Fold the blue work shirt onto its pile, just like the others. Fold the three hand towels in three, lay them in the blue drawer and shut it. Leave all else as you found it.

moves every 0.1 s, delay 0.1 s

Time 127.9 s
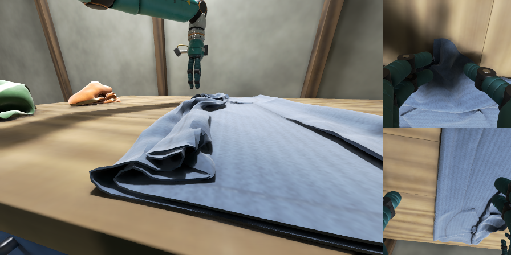C518 R556467292505597522400505504109t500436646i512562647m488562647e615434246 L504498382500600500522500598043t500531645i512471647m488472647e449448333 E525518

hold
L503506499t500501500i500498500m500498500
L506513499t500503500i500497500m500497500
L506517499
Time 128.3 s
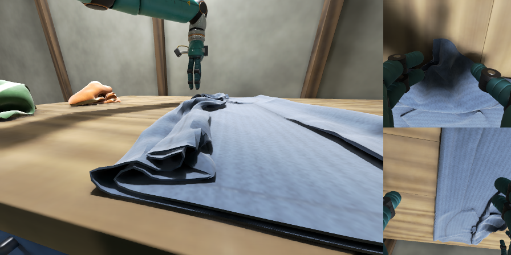C518 R556467292505597522400505504109t500436646i512562647m488562647e615434246 L505499382500600500522500598055t500537646i512465647m488465647e449449333 E525518

L503517500500499500500t500502500
L500517500
L500517500
L500510500
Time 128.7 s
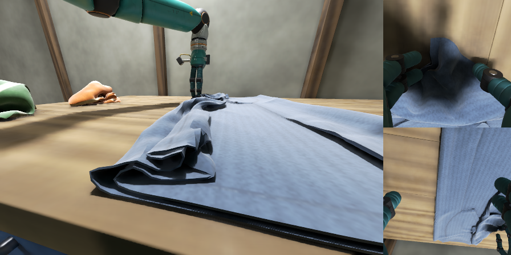C518 R556467292505597522400505504109t500436646i512562647m488562647e615434246 L507507382500600500521500598059t500539645i512463647m488463647e449452334 E525518

L500503500
hold
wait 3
L500501500
L500502500
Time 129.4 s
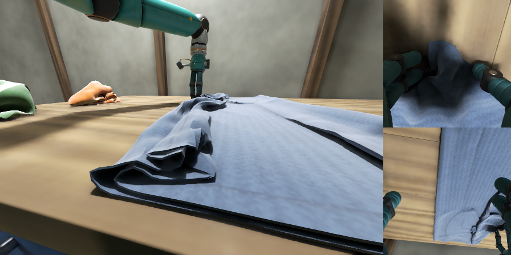C518 R556467292505597522400505504109t500436646i512562647m488562647e615434246 L506509382500600500521500598059t500539645i512463647m488463647e449453334 E525518

L500503500
hold
L500502500
hold
Li500499500
Lm500499500
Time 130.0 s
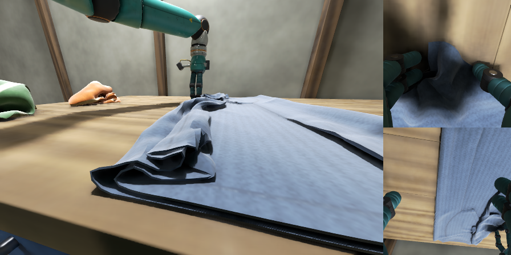C518 R556467292505597522400505504109t500436646i512562647m488562647e615434246 L506510382500600500521500598059t500539645i512463647m488463647e449454334 E525518

hold
Lt500497500i500503500m500503500
Lt500491499i500507500m500507500
Lt500482496i500514498m500514498
L500502501t500477494i500519496m500519496
Lt500483496i500515497m500515497
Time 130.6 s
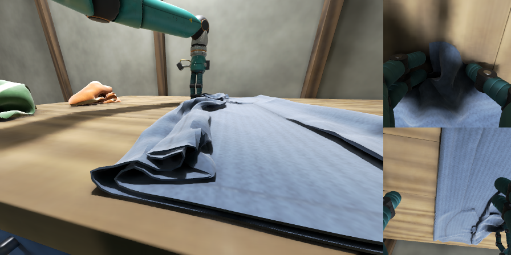C518 R556467292505597522400505504109t500436646i512562647m488562647e615434246 L506510382500600499521500598039t500527644i512471646m488471646e449454334 E525518

L500501500t500493499i500508499m500508499
Lt500500502i500503501m500503501
L500501500t500503503i500500502m500500502
L500502500t500503503
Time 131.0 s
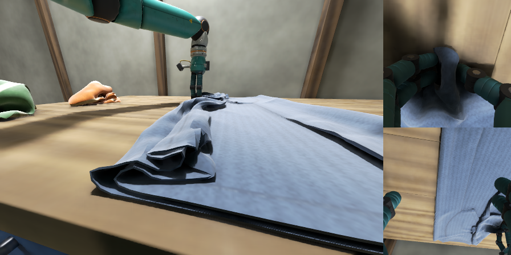C518 R556467292505597522400505504109t500436646i512562647m488562647e615434246 L506511382500600500521500598017t500516642i512482644m488482644e449454334 E525518

Lt500503502
Li500499501m500499501
Lt500505502i500497501m500497501
Lt500509502i500493501m500493501
L500502500t500512502i500490501m500490501
Lt500512502i500491501m500490501
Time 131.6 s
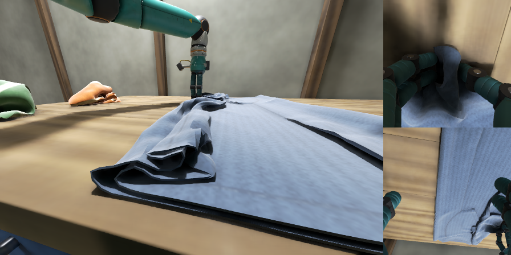C518 R556467292505597522400505504109t500436646i512562647m488562647e615434246 L507510382500600500521500598023t500520644i512479645m488479645e449454334 E525518

Lt500511502i500492501m500492501
Lt500509502i500494501m500494501
hold
L499503501t500500501i500502501m500502501
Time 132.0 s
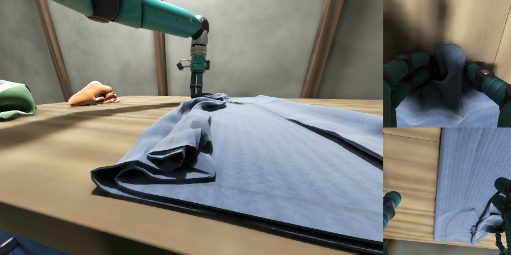C518 R556467292505597522400505504109t500436646i512562647m488562647e615434246 L507510382500600500521500598041t500529645i512471646m488471646e449454334 E525518

Lt500489498i500508499m500508499
L500502500t500477492i500518495m500518495
L500502500t500468486i500526491m500526491
Lt500476489i500520493m500520493
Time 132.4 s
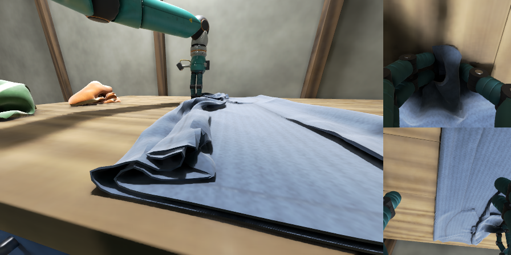C518 R556467292505597522400505504109t500436646i512562647m488562647e615434246 L507511382500600500521500598016t500515641i512482644m488481644e449454334 E525518

L500501500t500489497i500511498m500511498
L500502500t500499502i500504501m500504501
Lt500503504i500501502m500501502
L500502500t500504504i500499502m500500502
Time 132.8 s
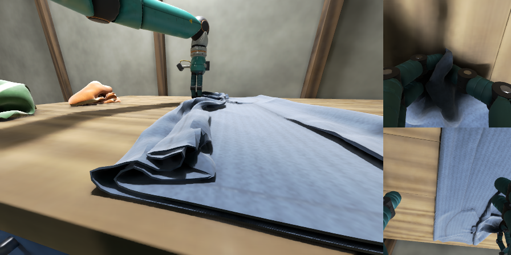C518 R556467292505597522400505504109t500436646i512562647m488562647e615434246 L507511382500600500521500598000t500506640i512491643m488490643e449454334 E525518

Lt500504504m500499502
Lt500503502i500498501m500498501
Lt500504502i500496502m500497501
Lt500508502i500494502m500494501
Lt500510503i500492503m500492502
L499502500t500510503i500492503
Lt500509503i500492503m500494502
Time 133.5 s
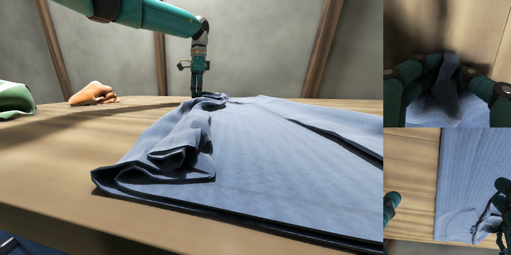C518 R556467292505597522400505504109t500436646i512562647m488562647e615434246 L507511382500600500521500598008t500513643i512488645m488486645e449454334 E525518

Lt500502502i500497502m500500501
Lt500495499i500503500m500504499
L500503500t500487495i500509497m500511496
Lt500481491i500514494m500515494
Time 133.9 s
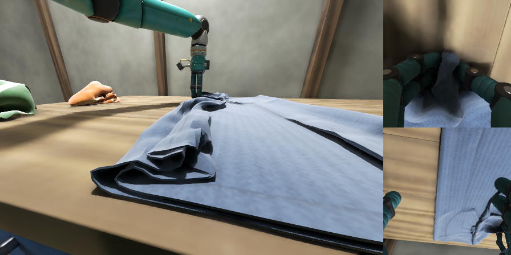C518 R556467292505597522400505504109t500436646i512562647m488562647e615434246 L507510382500600500521500598012t500515645i512486646m488484646e449454334 E525518

L500501501t500483492i500514495m500514495
L500500501t500483491i500514494m500514494
L500501500t500485492m500513495
Lt500486493i500513495m500512495
L500502500t500487494i500512496m500511496
